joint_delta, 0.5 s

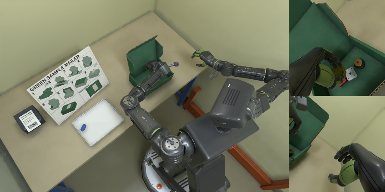R joints 35 84 -54 130 5 -33 78, 475 -287 188, 51 11 -85, 83 19 52, 45, tips 15 17 125, 21 77 125, 4 77 125, -13 77 121, -27 80 110. L joints 71 11 -82 82 36 -76 68, 566 -33 98, 1 2 -100, -99 10 -1, 23, tips 15 -25 124, 24 -62 125, 6 -63 125, -10 -42 56, -22 -42 51. Torso joints 439. Base. Camera -31 475 1280, 35 -28 -89, -48 -87 8

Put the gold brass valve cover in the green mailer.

R501501500501503500498501t500500500i500501500m500499500r500500500l500500500 L450474460417450586520485t502482495i499509497m500508497r500500500l501501500 T499 B500500500
